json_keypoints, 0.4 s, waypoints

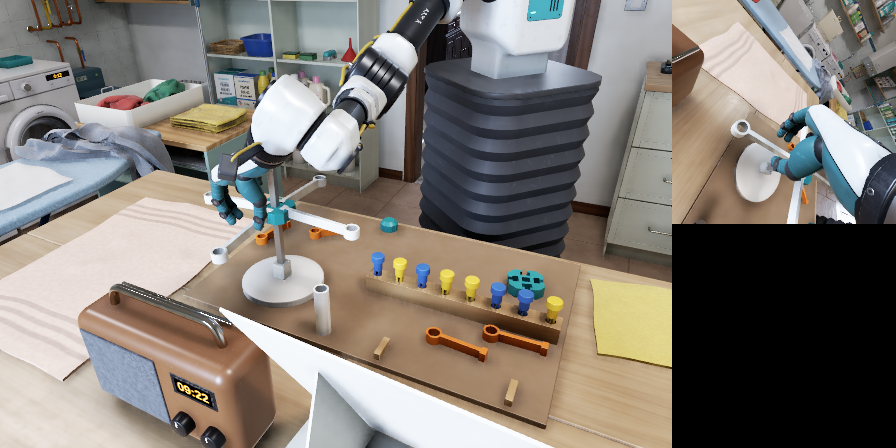R 298 -697 184, -15 10 -98, -77 -64 6, 31, tips 15 24 124, 24 70 125, 7 70 125, -10 40 66, -21 39 59. Base. Camera 996 -769 553, -83 26 -49, 32 95 -4
{"arm": {"points": [316.5, -708.8, 301.7, 317.8, -680.6, 182.3, 278.5, -713.3, 185.1], "thumb": [15.1, 23.9, 124.3], "index": [23.8, 69.9, 125.0], "middle": [6.6, 70.2, 125.1], "ring": [-10.0, 39.9, 66.0], "little": [-21.1, 39.2, 59.3]}, "base": [0.0, 0.0, 0.000]}

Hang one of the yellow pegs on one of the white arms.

{"arm": {"points": [392.0, -647.8, 312.6, 387.5, -614.9, 193.8, 361.1, -665.7, 194.5], "thumb": [15.1, 20.7, 124.2], "index": [23.8, 73.2, 125.0], "middle": [6.6, 73.0, 125.1], "little": [-21.5, 39.2, 58.6]}, "base": [-0.1, -0.1, 0.000]}
